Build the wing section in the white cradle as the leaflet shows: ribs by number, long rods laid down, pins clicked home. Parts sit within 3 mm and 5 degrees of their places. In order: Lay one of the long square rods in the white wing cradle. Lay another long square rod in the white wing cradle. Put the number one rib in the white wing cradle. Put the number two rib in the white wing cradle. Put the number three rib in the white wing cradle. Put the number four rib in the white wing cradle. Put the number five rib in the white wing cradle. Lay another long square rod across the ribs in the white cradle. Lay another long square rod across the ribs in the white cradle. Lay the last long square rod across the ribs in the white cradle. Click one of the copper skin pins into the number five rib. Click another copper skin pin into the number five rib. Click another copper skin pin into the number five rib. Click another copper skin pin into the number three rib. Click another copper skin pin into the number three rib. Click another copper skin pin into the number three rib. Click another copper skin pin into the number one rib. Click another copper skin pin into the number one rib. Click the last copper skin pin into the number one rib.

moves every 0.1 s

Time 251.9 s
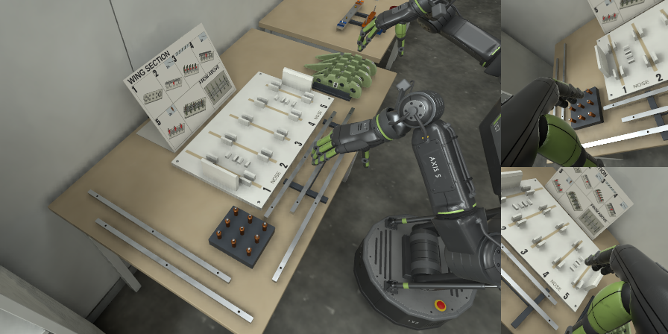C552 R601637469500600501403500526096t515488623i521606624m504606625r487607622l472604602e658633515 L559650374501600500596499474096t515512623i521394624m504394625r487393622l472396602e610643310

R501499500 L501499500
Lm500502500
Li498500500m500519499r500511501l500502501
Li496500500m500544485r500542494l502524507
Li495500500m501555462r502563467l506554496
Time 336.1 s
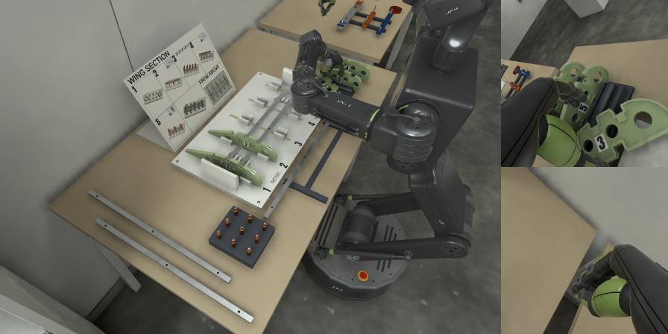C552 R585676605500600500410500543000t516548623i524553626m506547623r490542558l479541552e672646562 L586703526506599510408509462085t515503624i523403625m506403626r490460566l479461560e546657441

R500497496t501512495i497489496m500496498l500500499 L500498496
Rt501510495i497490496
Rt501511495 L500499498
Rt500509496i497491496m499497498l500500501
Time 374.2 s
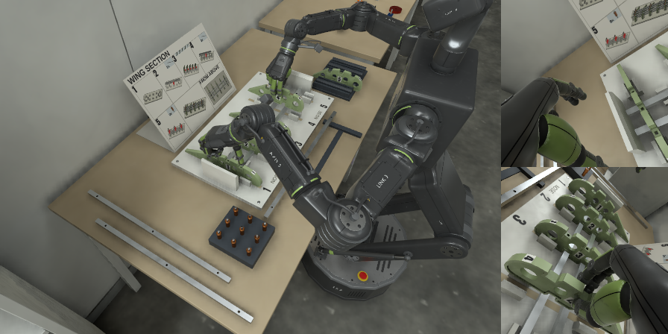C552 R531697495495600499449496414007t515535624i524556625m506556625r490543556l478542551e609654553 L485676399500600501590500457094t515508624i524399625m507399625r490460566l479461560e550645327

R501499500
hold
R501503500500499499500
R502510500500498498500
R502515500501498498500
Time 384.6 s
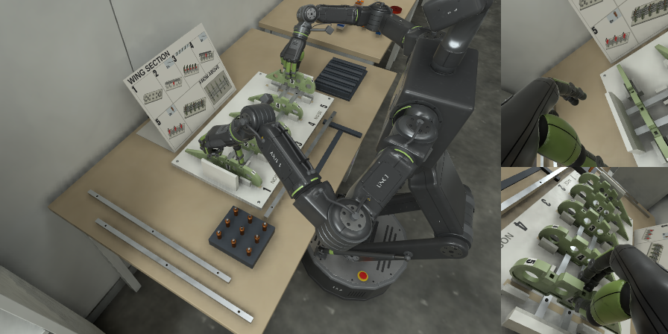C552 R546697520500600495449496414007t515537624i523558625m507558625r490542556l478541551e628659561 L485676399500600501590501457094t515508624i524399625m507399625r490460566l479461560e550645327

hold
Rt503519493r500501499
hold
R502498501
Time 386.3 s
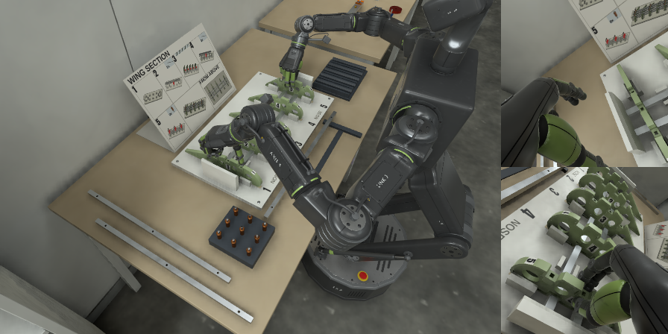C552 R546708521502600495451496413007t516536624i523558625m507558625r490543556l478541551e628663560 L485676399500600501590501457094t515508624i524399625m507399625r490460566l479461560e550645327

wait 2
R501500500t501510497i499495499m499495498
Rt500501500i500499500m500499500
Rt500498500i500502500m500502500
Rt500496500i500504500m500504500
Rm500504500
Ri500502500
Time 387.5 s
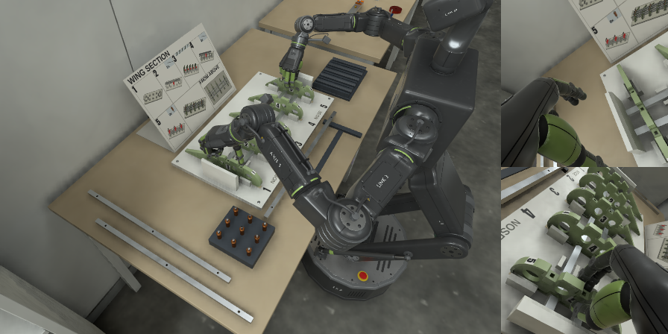C552 R546708521502600495451496413017t515531624i523563625m507563625r490541559l478541554e628663560 L485676399500600501590500457094t515508624i524399625m507399625r490460566l479461560e550645327

R501478500m499501500r500500504l500500503e499488502
R501470500r500500502l500500502
R501468500r500500502
R501469500
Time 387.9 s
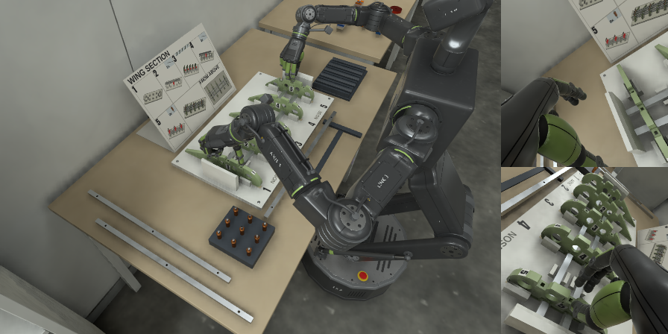C552 R546696521502600495451496413018t515531624i523563625m506564625r490540565l478540558e627658561 L485676399500600501590500457094t515508624i524399625m507399625r490460566l479461560e550645327

R502475500r500500501l501500501
R501481500r500500501
R501488500
R501494500l500499501
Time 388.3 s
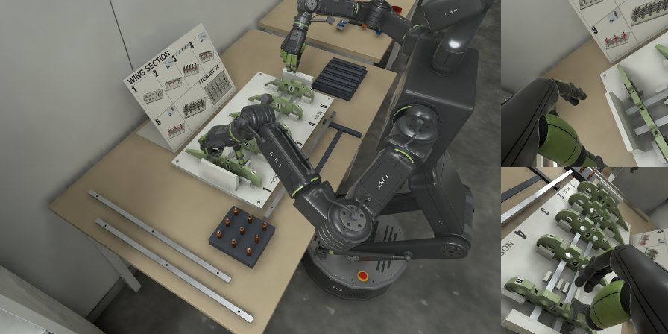C552 R546688521502600495451496413018t515531624i523563625m506564625r490540566l479540559e626655561 L485676399500600501590500457094t515508624i524399625m507399625r490460566l479461560e550645327

hold
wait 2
Li499499500m499506500
Lt500502499i496498499m498524494
Lt500504499i493497499m499547475
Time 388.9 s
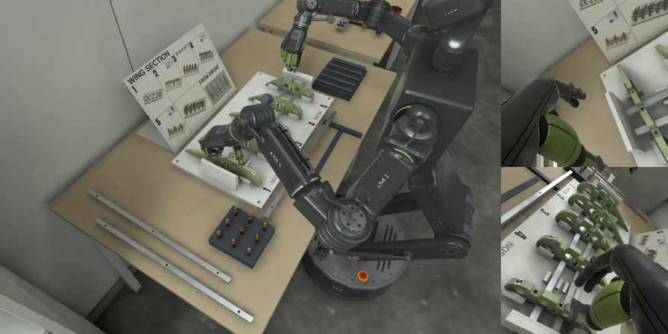C552 R546688521502600495451496413018t515531624i523563625m506564625r490540566l478539560e626655561 L485676399500600501590500457090t515508624i522398625m505408624r490460566l479461560e550645327

Lt500504499i493497499m500548455
Lt500503499i496498499
Lm500510477
Li499498499m501502495
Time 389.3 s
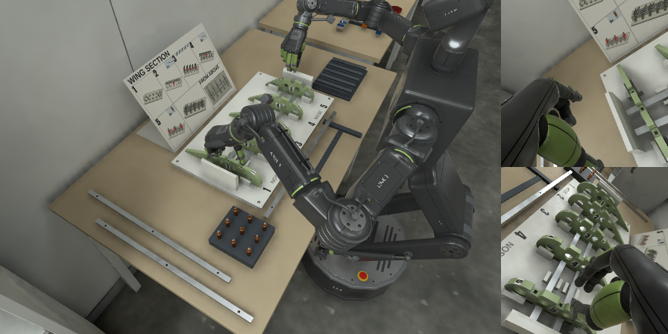C552 R546688521502600495451496413018t515531624i523563625m506564625r490540566l478539560e626655561 L485676399500600501590500457070t515512623i516397625m505456579r490460566l479461560e550645327

Lm501501495
hold
Ri500501500
Rt499494501i500508502m500496497 Lm500500499
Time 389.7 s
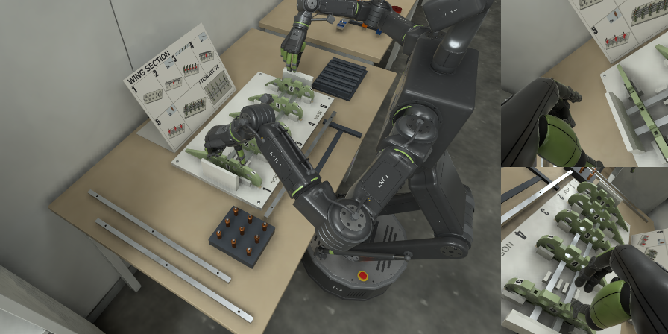C552 R546688521502600495451496413018t515531624i523563625m506564625r490540566l478539560e626655561 L485676399500600501590500457070t515512623i515397625m506457575r490460566l479461560e550645327

Rt499481503i498522503m499484484
Rt500467501i496532501m500478465
Rt501465497i493532496m501486459
Rt501476496i494520495m501497472
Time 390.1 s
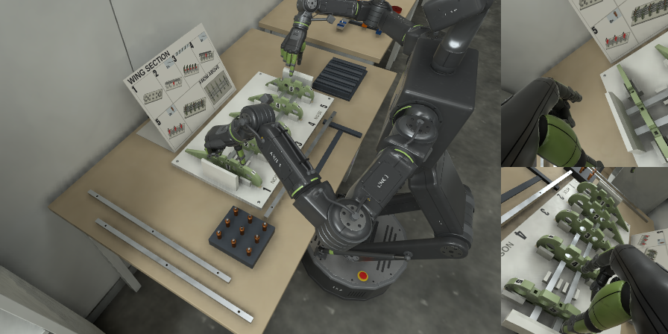C552 R546688521502600495451496413047t515506627i521592628m505543598r490540566l478539560e626655561 L485676399500600501590500457070t515512623i515397625m506457574r490460566l479461560e550645327

Rt500488497i496509497m500500487
Rm500500495
Rm500500495
Rm500501497
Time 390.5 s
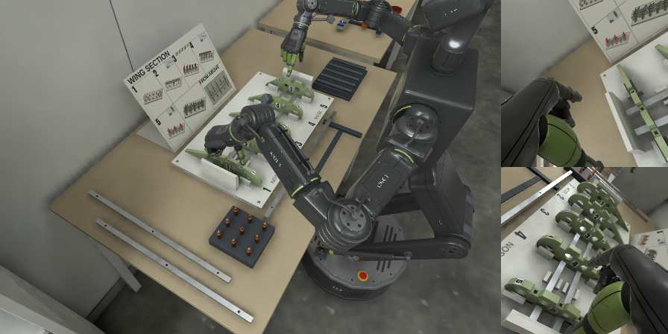C552 R546688521502600495451496413071t515488623i516605624m506543576r490540566l478539560e626655561 L485676399500600501590500457070t515512623i515397625m506457574r490460566l479461560e550645327

hold
R501498501t500511501i499494501 L502499502t500488502i500507501
R500498506501503501500i499489501 L506500511501499500500t500483502i500512501
R499497513502506502500t500514501i500487501 L511501522502497499500t500485501i500510500
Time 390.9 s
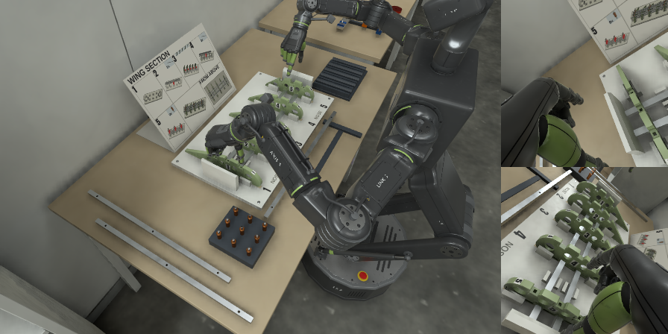C552 R546688522501600495449497414059t515497624i515599625m506544574r490540566l478539560e627655561 L486676401500600501591501458057t515502625i515405627m506457574r490460566l479461560e550645327

R499496519503509502500t500512500i500487500 L516503534503495499500t500489500i500505499
R498495523504510502500t500512500i500487500 L520504542503493500500t500490499i500507499
R498495524504511502500t500512500i500487500 L522505546503492500500t500487500i500511500
R498494524504511502500t500512500i500487500 L522505548504492499500t500488500i500511500
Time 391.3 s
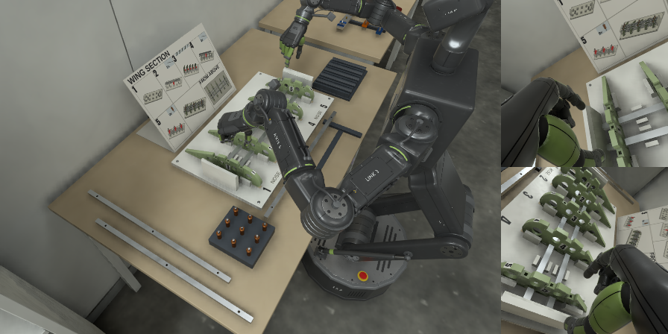C552 R545686529499600500439499420039t515509624i515584625m506544574r490540566l478539560e630653562 L492678415500600505594502465040t515490624i515414626m506457574r490460566l479461560e542646335

R498494524504511502500t500510500i500488500 L522505549504493499500t500490500i500511500e475500534
R497494524505511503500t500509500i500495500 L523505548504493499500t500492500i500512500e476499538
R497495524505511503500t500503500i500495500 L522505547505492499500t500497499i500506499m500500499l500500499e478500541
R498495523504512502500t500503500 L522506547505492499500t500498500i500505500m500499500l500499500
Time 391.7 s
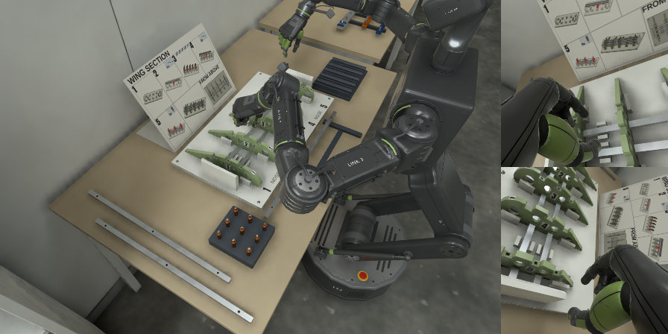C552 R542684542495600507425501433021t515522625i515572625m506544574r490540566l478539560e634651563 L502681439501599512597502478019t515477624i515429626m506457574r490460566l479461560e531646351

R498494523504512502500e504494501 L522505547504493500500t500497499i500506499m500500499
R497494523504511502500t501510498i501491498m500500498r500500498l500501498e504494501 L523505548504493500500t500489498i501513497m500500497r500500498l500499498
R496495523505511503500t500505499i500496499m500500499r500500499l500500499e504495501 L523505548504493499500t500497499i500504499m500501500r499500500l501500500
R497496523505511502500t500511498i501489498m500500498r500500498l501501498 L522507547504492499500t499502501i499496501m500500502r500500501l500501500
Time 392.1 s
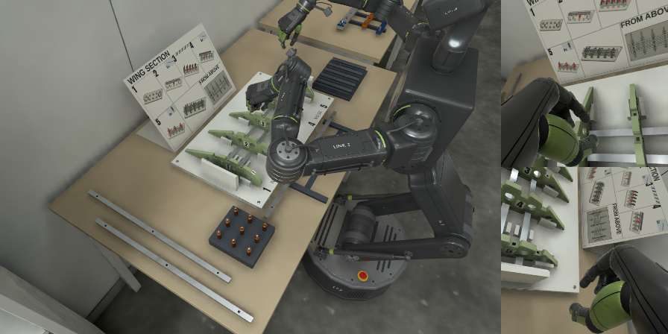C552 R541683552494599514415502447011t516529624i516565624m506543573r490540565l478539559e636650564 L511684460500598517599502488007t515470623i516439623m506457572r490460565l479460559e524648373

R497493522504511503500t499496501i499504501m500500501r500500501l501500501 L522504546504492500500t500506502
R497494522504511502500 L522505546504493499500e500503554
R497494523505512502500m500500502 L522505547505493499500t500501500e504502553
R497494522505511502500 L522505546505492500500
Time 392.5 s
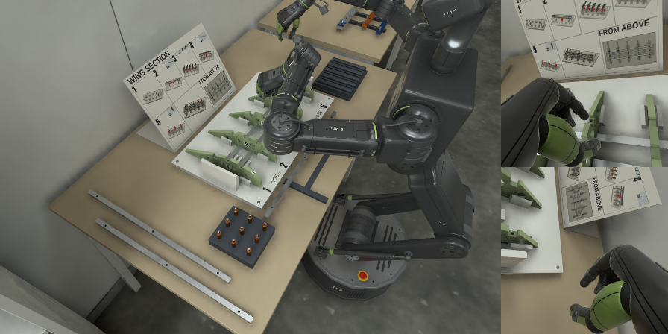C552 R539681563494598521407502462015t515526624i515568625m506543574r490540566l479539559e636648564 L520686481498597523600502500017t515475625i515432625m506457575r490460566l478461559e524649396

R497494522505511503500 L522505545504492500500
R497495521504511502500 L521505543504493499500
R497495519504510502500 L518505538504494499500
R497495515504508502500 L515504532503495500500e515502533
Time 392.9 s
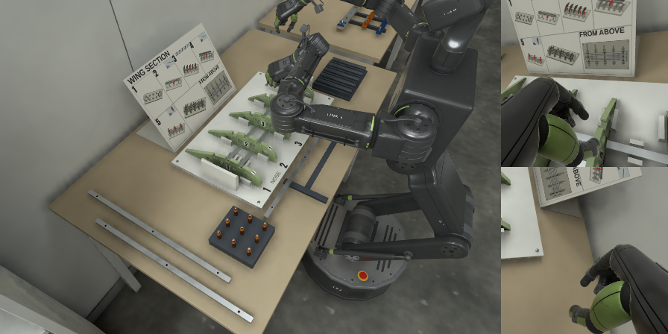C552 R537679573494596527403501478016t515525624i515569625m506543574r490540566l479539559e636648564 L529689501497596528599500511016t515475624i515432625m506457575r490460566l478461559e530652417

R498496511503506501500 L511502523503496500500e513500526
R499497508502505501500 L509501516e510500519
R500498503 L505500507501499500500
R500497500
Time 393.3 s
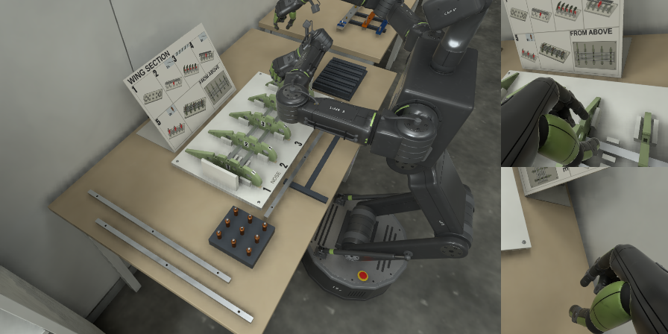C552 R536678578495595530401500485016t515525624i515569625m506543574r490540566l479539559e636647564 L532690509495595530599500515016t515475624i515432625m506457575r490460566l478461559e534652425

L500498498
hold
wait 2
R500499498 L500499498
R500499497
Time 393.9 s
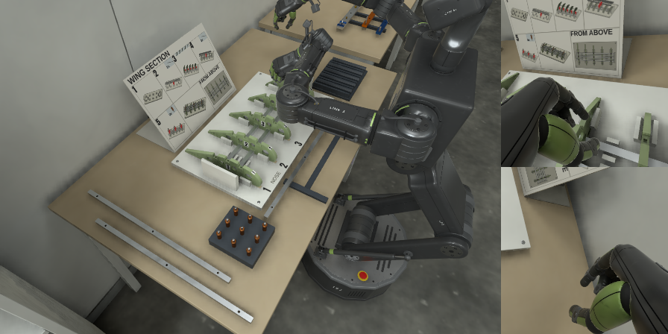C552 R536678577495595530401500485016t515525624i515569625m506543574r490540566l479539559e635647564 L532690508495595530599500515016t515475624i515432625m506457575r490460566l478461559e534652425

hold
hold
hold
B501501503
B504505511
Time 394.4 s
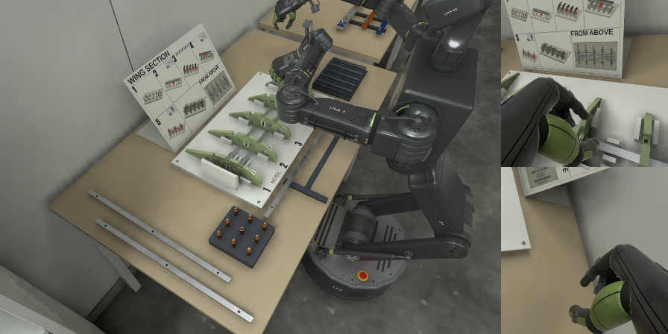C552 R536678577495595530401500484016t515525624i515569625m506543574r490540566l479539559e635647563 L532690508495595530599500515016t515475624i515432625m506457575r490460566l478461559e533652425

B507511521
B511517532
B514523542
B517528552
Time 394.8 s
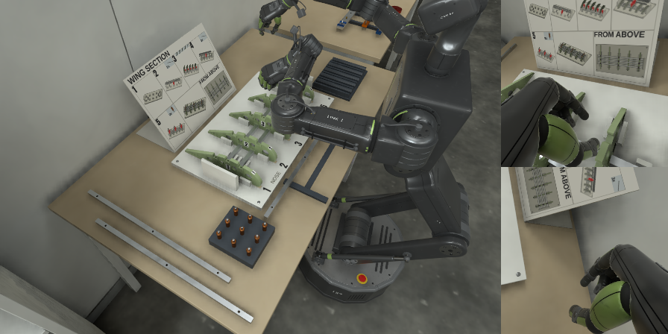C552 R516678563492595530403500475016t515525624i515569625m506543574r490540566l479539559e616647558 L519690494492595530597500524016t515475624i515432625m506457575r490460566l478461559e527652411

B520532560
L502498498 B522535567
B523539572
B524541577
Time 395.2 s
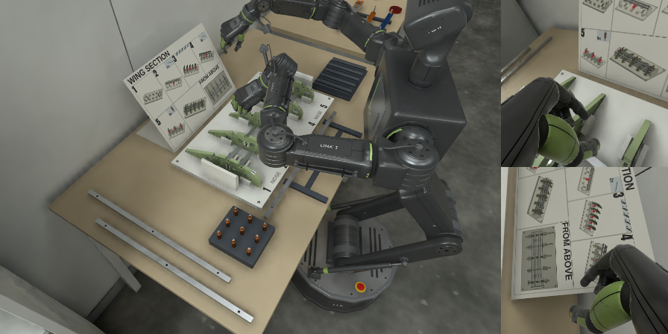C552 R479678528487595528410500457016t515525624i515569625m506543574r490540566l479539559e578647542 L494690460487595528591500542016t515475624i515432625m506457575r490460566l478461559e519652380

B525543580
B525544581
B525544581
B524541578
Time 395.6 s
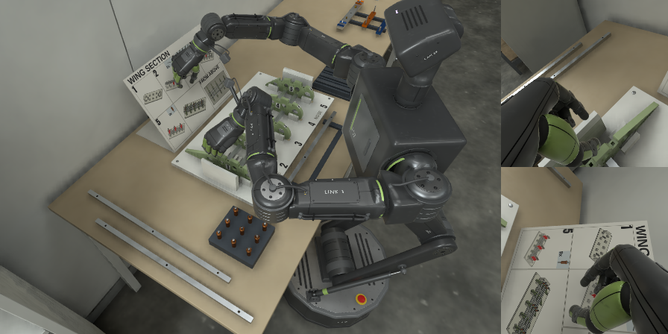C552 R447678481481595524421500439016t515525624i515569625m506543574r490540566l479539559e536647513 L476690419482595524580500560016t515475624i515432625m506457575r490460566l478461559e518652341

B524540576
B523538571
B521534564
B519530557
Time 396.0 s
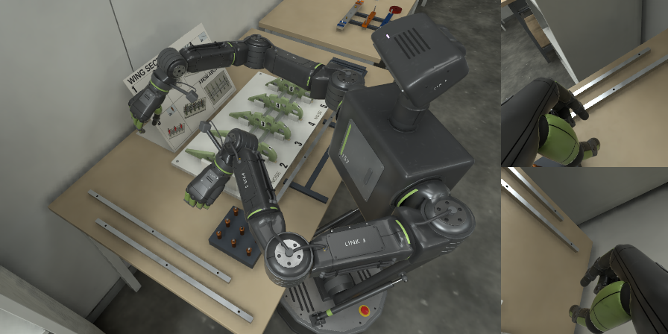C552 R425678428476595520436500423016t515525624i515569625m506543574r490540566l479539559e506647479 L467690373477595520565500576016t515475624i515432625m506457575r490460566l478461559e524652308

B516525548
B513521539
B509515529
B506509518
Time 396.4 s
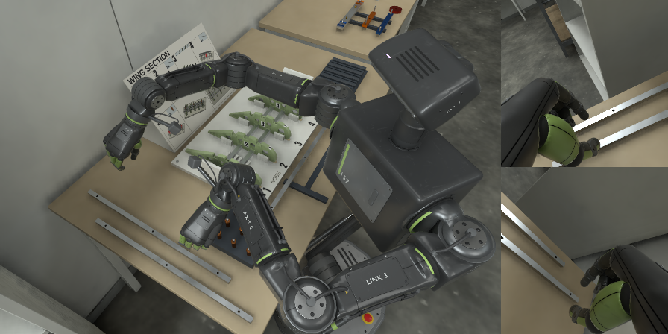C552 R417678390474595516447500415016t515525624i515569625m506543574r490540566l479539559e492647457 L467690342474595516553500585016t515475624i515432625m506457575r490460566l478461559e531652289

hold
hold
hold
hold
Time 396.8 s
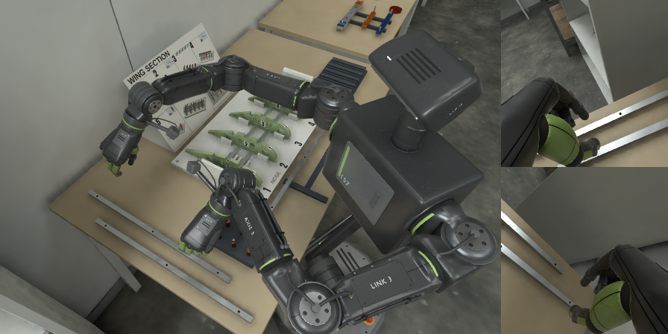C552 R417678387473595516449500414016t515525624i515569625m506543574r490540566l479539559e491647455 L467690340474595516552500586016t515475624i515432625m506457575r490460566l478461559e532652288

hold
hold
hold
hold
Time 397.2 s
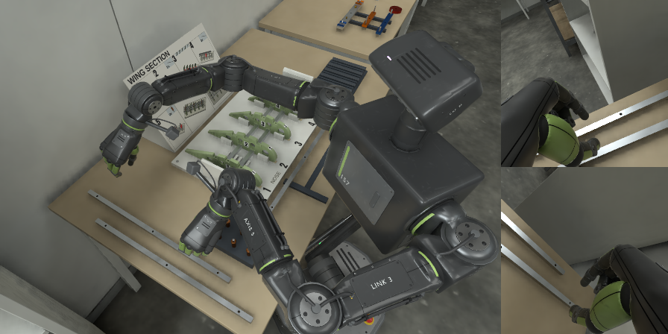C552 R417678387474595516449500414016t515525624i515569625m506543574r490540566l479539559e491647454 L467690339474595516552500586016t515475624i515432625m506457575r490460566l478461559e532652287

hold
R493504497 L498500504
R483511493 L494502507e496494510
R474519490 L493511507e496492510
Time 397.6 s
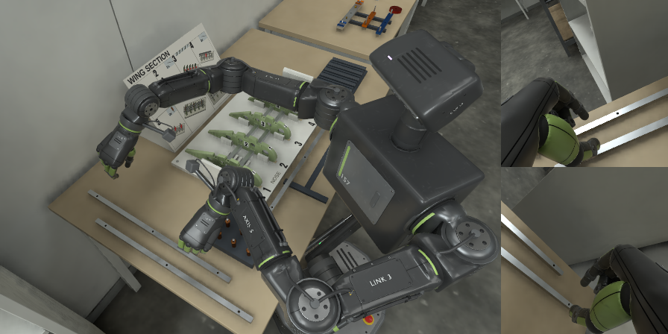C552 R413680386474595516449500414016t515525624i515569625m506543574r490540566l479539559e489648451 L466690341474595516552500586016t515475624i515432625m506457575r490460566l478461559e531651289

R469525490 L495518504
R470532491 L499523502
R476536492 L501523500
R486537495 L502521499
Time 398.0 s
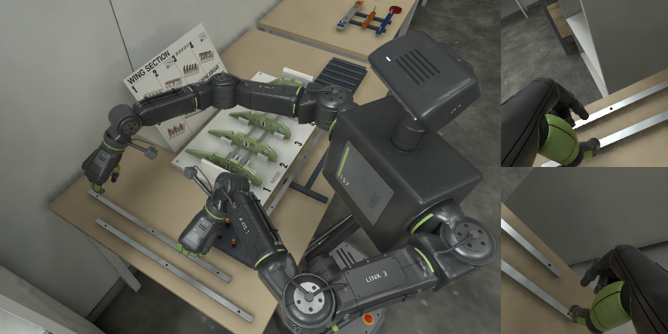C552 R400694382474595516449500414016t515525624i515569625m506543574r490540566l479539559e484653439 L464700343474595516552500586016t515475624i515432625m506457575r490460566l478461559e531654291

R494533498 L502517500
R499525500 L502513500
R501518500e500506497 L502510500
R502509499 L501505499e501506501
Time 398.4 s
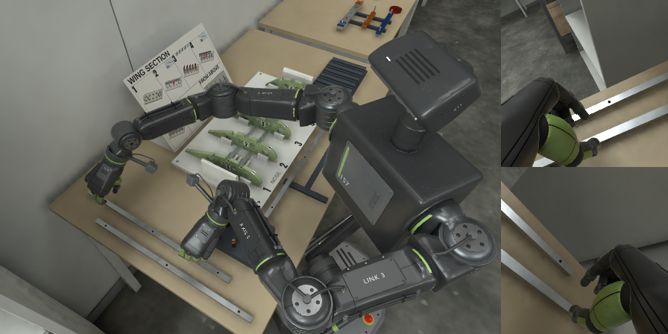C552 R398705381474595516449500414016t515525624i515569625m506543574r490540566l479539559e484658437 L464706343474595516552500586016t515475624i515432625m506457575r490460566l478461559e531658291

R502502499 Le500504502
hold
hold
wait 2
R502508500 L502508500
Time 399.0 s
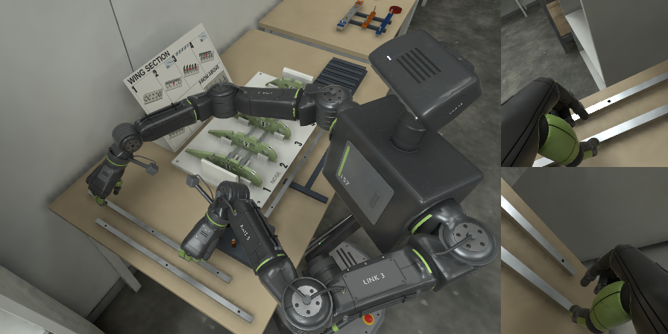C552 R398707381474595516449500414016t515525624i515569625m506543574r490540566l479539559e484658437 L464707343474595516552500586016t515475624i515432625m506457575r490460566l478461559e531659291

R502517500 L502518500
R501524499 L501525500
R501524499 L501525500
R502521499 L501520500
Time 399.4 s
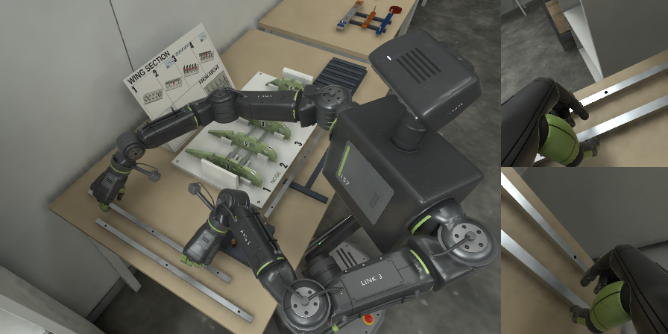C552 R398717381474595516448500414016t515525624i515569625m506543574r490540566l479539559e485663436 L464716343474595516552500586016t515475624i515432625m506457575r490460566l478461559e532664292

R502514500 L502514500
R501508500 L502509500e503513503
R502506500 L502507499e503514503
R502503499 L501504499
